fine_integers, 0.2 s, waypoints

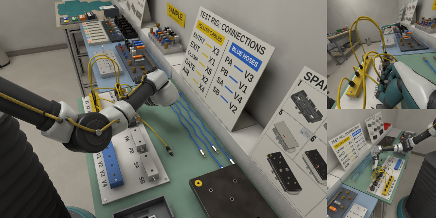R 438 -277 901, -38 63 -68, 86 51 -1, 2, tips 18 35 106, 18 58 108, 7 46 62, -10 44 56, -22 42 51. Base. Camera -166 -668 1480, 72 27 -64, 35 -94 0
43835,-27694,90119,-11817,-20667,-5039,154,1840,3509,10572,1850,5772,10815,662,4554,6215,-1031,4366,5622,-2235,4231,5096,0,0,0

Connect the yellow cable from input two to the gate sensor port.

43811,-28060,89833,-11898,-20680,-5043,0,2052,5698,9214,2283,3723,9362,663,4502,6150,-1048,4381,5547,-2200,4229,5116,-5,-22,-2
